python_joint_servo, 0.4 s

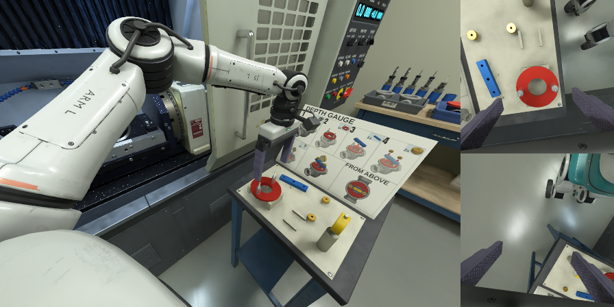R joints 160 56 -117 106 -45 111 -130, 310 -285 1267, 0 0 -100, 0 100 0, 128. L joints 119 17 -126 72 -55 76 -67, 547 129 1042, 0 0 -100, -94 33 0, 128. Torso joints 404. Base. Camera 144 45 1388, 68 42 -60, 52 -85 0
right.servo_j([2.792, 0.970, -2.043, 1.857, -0.783, 1.941, -2.265])
right.gripper.move(0.128)
left.servo_j([2.069, 0.293, -2.192, 1.265, -0.960, 1.330, -1.169])
left.gripper.move(0.128)
torso.move(0.404)
base.move(0.000, 0.000, 0.000)

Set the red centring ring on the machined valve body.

right.servo_j([2.791, 0.968, -2.043, 1.856, -0.783, 1.940, -2.265])
left.servo_j([2.036, 0.301, -2.203, 1.282, -0.986, 1.289, -1.162])
